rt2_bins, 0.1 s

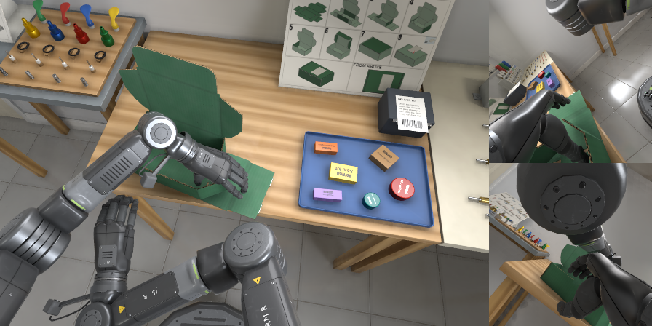R 404 147 877, 76 7 -64, 64 6 77, 60, tips 14 9 125, 21 84 125, 4 85 125, -12 85 121, -28 87 110. L 497 -67 841, -3 -10 -99, 26 96 -10, 96, tips 15 12 123, 21 -103 125, 4 -106 125, -13 -107 122, -29 -105 102. Base. Camera 213 -151 1528, 46 3 -89, 4 -100 -1

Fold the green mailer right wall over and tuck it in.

0 128 128 128 128 128 128 95 128 128 128 128 128 128 128 128 128 128 128 128 128 128 128 128 128 128 128 128 127 0 128 128 128 128 128 128 128 128 128 128 128 128 128 128 128 128 128 128
